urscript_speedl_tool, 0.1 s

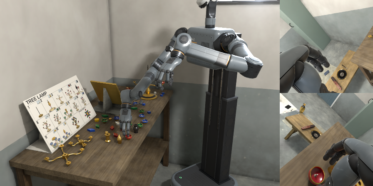R -90 753 1418, 0 100 0, -16 0 -99, 59, tips 17 9 123, 27 84 125, 6 84 124, -13 40 66. L 111 385 1178, -3 100 0, 69 2 73, 58, tips 17 -10 123, 27 -84 124, 6 -84 124, -13 -40 66. Base. Camera 810, -1 34 94, 100 2 0

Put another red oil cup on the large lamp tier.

speedl(in_tool([0.013, -0.001, 0.065, 0.00, 0.00, 0.00]), a=5) # right
rq_move(120) # right
set_thumb([0.000, 0.044, 0.000]) # right
set_index([-0.007, -0.041, 0.000]) # right
set_middle([0.000, -0.040, 0.000]) # right
set_ring([0.000, 0.000, 0.000]) # right
speedl(in_tool([0.000, 0.000, 0.000, 0.00, 0.00, 0.00]), a=5) # left
rq_move(100) # left
set_thumb([0.000, 0.000, 0.000]) # left
set_index([0.000, 0.000, 0.000]) # left
set_middle([0.000, 0.000, 0.000]) # left
set_ring([0.000, 0.000, 0.000]) # left
set_base([0.000, 0.000, 0.00])
